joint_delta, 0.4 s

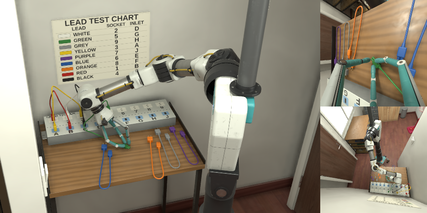R joints 51 49 -73 68 83 -101 27, 413 -458 844, -56 2 -83, 81 -15 -56, 16, tips 0 -19 199, 11 4 196, -12 6 197. Torso joints 518. Base. Camera 101 1110 2116, 8 -83 -56, -99 -12 3

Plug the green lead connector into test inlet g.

R496496500489497511490524t500496501i514511505m488509504 B500500500
